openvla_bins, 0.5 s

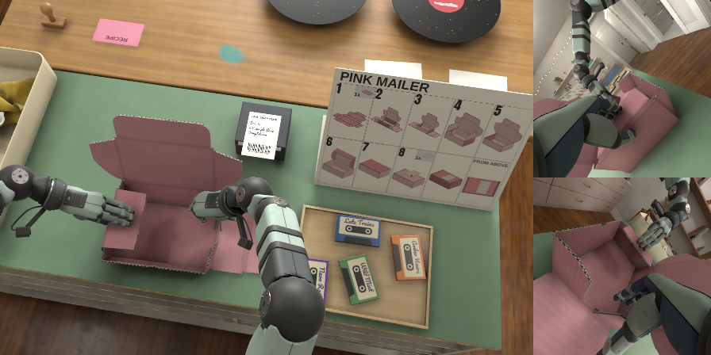R -123 91 1101, -1 35 94, -98 -17 5, 69, tips 3 -19 98, 17 57 108, 4 67 110, -10 68 107. L -342 94 1070, 29 41 87, -95 -1 32, 46, tips 14 -31 104, 16 -88 104, 3 -91 105, -11 -90 102. Base. Camera 1100, 1 -38 -92

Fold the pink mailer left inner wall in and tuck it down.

128 122 115 126 131 136 255 128 127 127 128 128 128 128 139 128 127 139 127 128 128 128 128 128 128 134 128 128 128 128 128 128 128 128 128 128 128 128 128 128 128
